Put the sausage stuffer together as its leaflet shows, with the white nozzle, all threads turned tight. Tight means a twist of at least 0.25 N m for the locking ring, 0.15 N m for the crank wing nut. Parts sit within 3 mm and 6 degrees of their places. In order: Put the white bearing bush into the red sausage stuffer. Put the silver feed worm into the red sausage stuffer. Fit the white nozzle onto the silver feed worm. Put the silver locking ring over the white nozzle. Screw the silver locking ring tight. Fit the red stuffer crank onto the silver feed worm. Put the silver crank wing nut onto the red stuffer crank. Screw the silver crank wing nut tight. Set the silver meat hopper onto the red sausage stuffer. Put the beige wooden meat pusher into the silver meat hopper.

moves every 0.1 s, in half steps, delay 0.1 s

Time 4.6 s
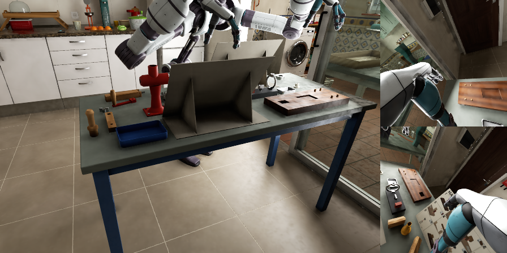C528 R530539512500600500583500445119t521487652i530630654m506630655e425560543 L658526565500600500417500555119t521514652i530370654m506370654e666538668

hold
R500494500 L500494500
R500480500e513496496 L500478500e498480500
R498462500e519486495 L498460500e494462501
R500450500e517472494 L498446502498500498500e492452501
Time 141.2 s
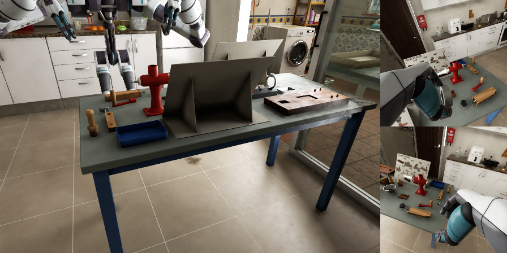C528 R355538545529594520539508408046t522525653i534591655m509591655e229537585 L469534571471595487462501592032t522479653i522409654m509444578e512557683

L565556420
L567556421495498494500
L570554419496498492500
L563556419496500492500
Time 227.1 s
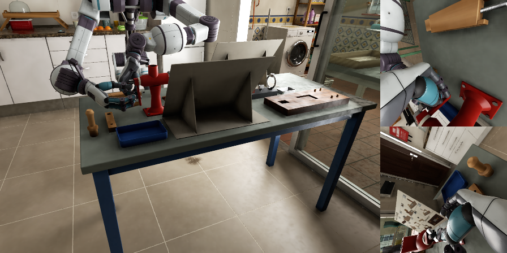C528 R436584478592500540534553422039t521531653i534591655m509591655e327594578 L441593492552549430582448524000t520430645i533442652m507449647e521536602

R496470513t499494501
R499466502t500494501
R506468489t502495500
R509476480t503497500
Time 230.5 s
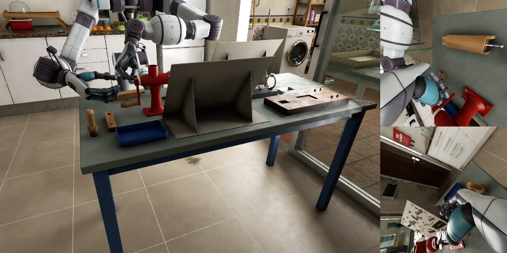C528 R424571467592500540534553422042t520528653i534591655m509591655e323586571 L438578508554556437584457534000t520428644i533443651m507449647e527533606

R480432523488496511500 L554420552503460535500
R473428550479492520500 L558418553503458535500
R469434574472488528500 L559418557505458535500
R469444587466486533500 L558416559505460535500
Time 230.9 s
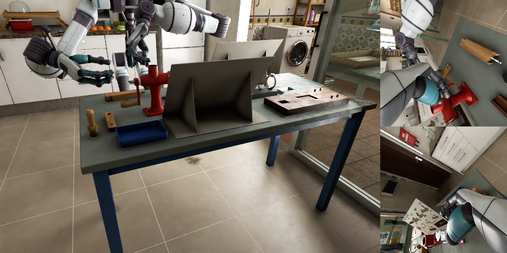C528 R419557472590511542532549419044t521526654i534591655m509591655e315581568 L449561520553571454579478557000t520428644i533443651m507449647e538532616

R468450590465486535500 L560416562505460535500e544478551
R468448590465486535500 L561418563505458535500
R469446593465484535500 L567424564504454537500
R474448599465484535500 L572436568505452542500
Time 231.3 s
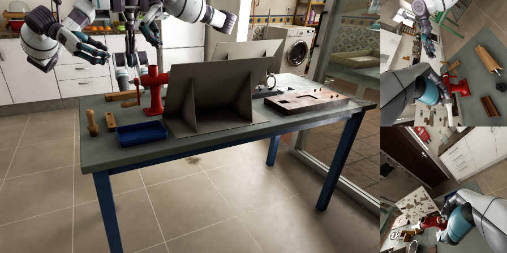C528 R411546491579544542529534411044t521526654i534591655m509591655e297572570 L461544534543585470563495577000t520428644i533443651m507449647e547528627

R474450597465484535500 L579452575504450544500
R472452596465484535500 L583466580506448546500e552498610
R472452598465484535500 L585474581505446548500e550496622
R473452601465484537500 L583476580505446548500e545494631
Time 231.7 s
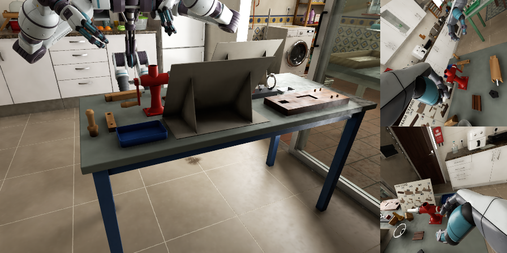C528 R404537511560572533531517407044t521526654i534591655m509591655e284559570 L477533550520597484531509595000t520428644i533443651m507449647e558528647

R475454601465486537500 L583478580506446551500e536490638
R479454596467486535500 L585478581506446551500e530478651
R487472565479490525500 L583480580507446549500e525466660
R496488526492494510500 L577482578506448546500
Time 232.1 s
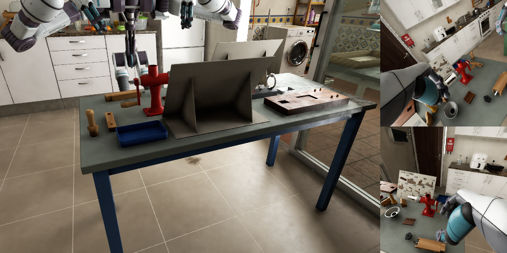C528 R398528532536592515537501407044t521526654i534591655m509591655e276544569 L493528568488599490488509599000t520428644i533443651m507449647e567526678

L551488555504464531500
L520494521502484513500
hold
hold
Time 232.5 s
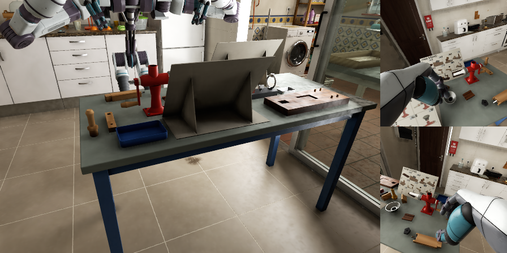C528 R397526535532594513540499408044t521526654i534591655m509591655e276542568 L503525580468594486461501592000t520428644i533443651m507449647e568518703

hold
hold
hold
R499498502 L501500503
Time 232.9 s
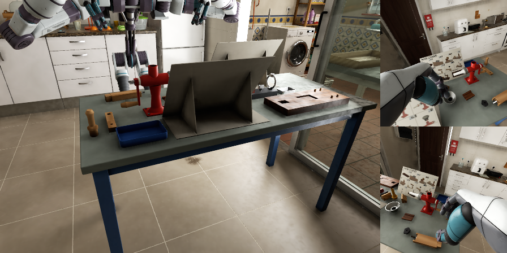C528 R397526535532594513540499408044t521526654i534591655m509591655e276542567 L503525579468594486461500592000t520428644i533443651m507449647e568518702

R499500502
hold
hold
L502532461507486492500
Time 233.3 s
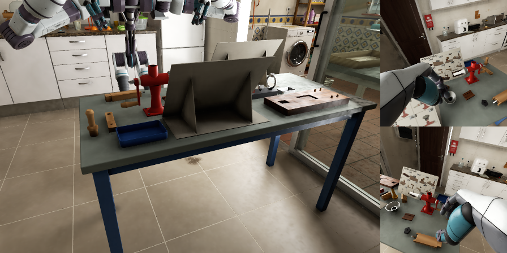C528 R397526535532594513540499408044t521526654i534591655m509591655e276542567 L503525580469594486461500592000t520428644i533443651m507449647e568518703

L507564420515472482500t503505503i500497501m501493503
L508582399516468476500t500536512i503469508m501467511
L507584401516466476500t498564513i503441506m502434510
L505586415514468477500t499574511i501441503m501433509e468542374
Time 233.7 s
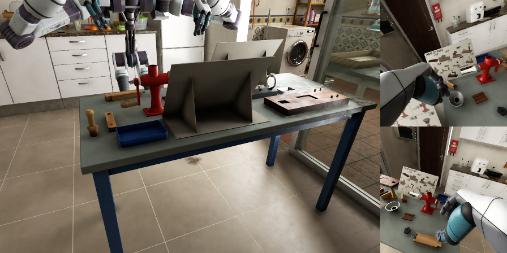C528 R397526535531594513540500408044t521526654i534591655m509591655e276542567 L506539564482598491444497583000t522427644i534436654m507446646e566528681

L505590428511472478500t497573511i499446500e467536396
L508596444508480482500t501539495i497478495m501474497e470540431
L510606457506484487500m501488498e475542462
L508610469505490491500i500493498e480542485
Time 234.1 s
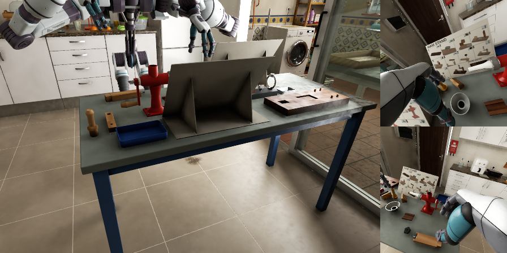C528 R397526535532594513540499408044t521526654i534591655m509591655e276542567 L508559550495600498430498571107t521505654i534378656m508377655e560537659

L503610478502494494500e482544496
L501610484499496496500e482544503
L501606485499496496500t500501500e484542503
L501570490
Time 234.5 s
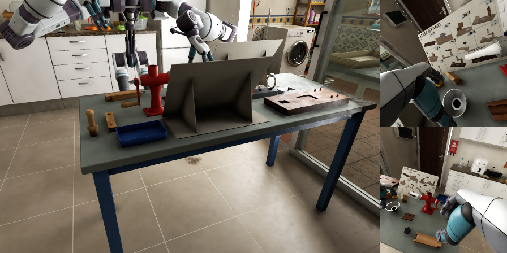C528 R397526535532594513540499408044t521526654i534591655m509591655e276542567 L509582545499600500426499568117t521511652i534375655m509373655e556546657

L501528496
R500498500
hold
hold
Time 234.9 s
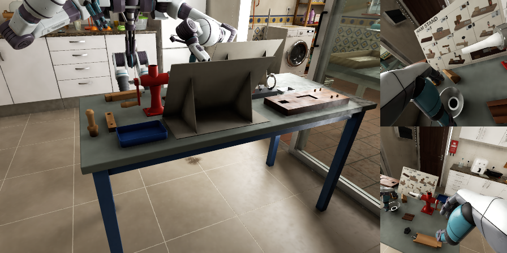C528 R397526535532594513540499408044t521526654i534591655m509591655e276542567 L510588545500600500426500567117t521511653i534375655m509373655e555549658

L500502500
L499502497
L499502497
hold
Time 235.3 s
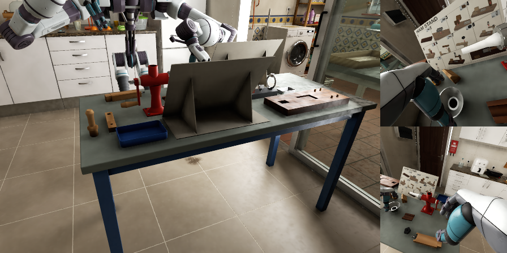C528 R397526535532594513540499408044t521526654i534591655m509591655e276542567 L509589544500600500426500567117t521511653i534375655m509373655e554549658

hold
L498522499
L498542499
L498550499
L503542499
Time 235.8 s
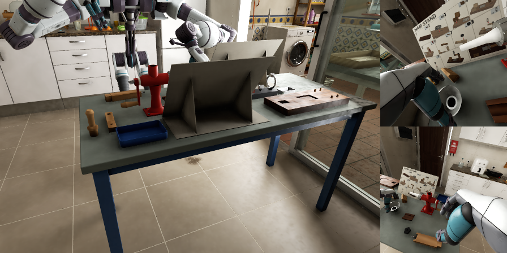C528 R397526535532594513540499408044t521526654i534591655m509591655e276542567 L509593544500600500426500567117t521511653i534375655m509372655e554551658

L502534501
L502524501
L500510500e500498500
hold
